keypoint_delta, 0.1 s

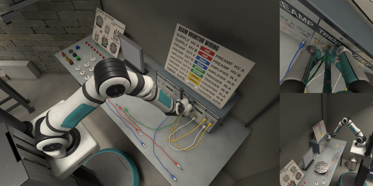R 234 911 510, 50 74 45, 46 21 -86, 7, tips 0 -10 143, 9 -3 142, 5 7 142, -5 15 145, -12 -8 145. Base. Camera 1064, -6 82 56, 100 7 0

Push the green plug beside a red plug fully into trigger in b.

R502499502504502494497499507t500503498i494503496m497495496r504487493l510508494 B500500500
